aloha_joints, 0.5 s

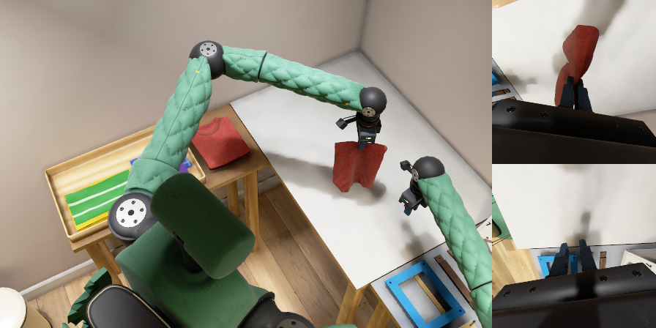R joints 72 48 -73 109 79 -97 -21, 743 -221 177, -1 1 -100, 98 -19 -1, 20. L joints 99 28 -101 96 -83 82 19, 801 20 248, 0 0 -100, 75 66 0, 4. Torso joints 702. Base. Camera -186 -424 1620, 41 41 -82, 67 -74 -4
[1.733, 0.486, -1.764, 1.678, -1.449, 1.436, 0.324, 0.04, 1.249, 0.845, -1.271, 1.904, 1.386, -1.686, -0.366, 0.18, 0.702, 0.000, 0.000, 0.000]

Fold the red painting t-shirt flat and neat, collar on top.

[1.729, 0.452, -1.766, 1.597, -1.440, 1.432, 0.607, 0.02, 1.249, 0.845, -1.271, 1.904, 1.386, -1.686, -0.366, 0.18, 0.702, 0.000, 0.000, 0.000]
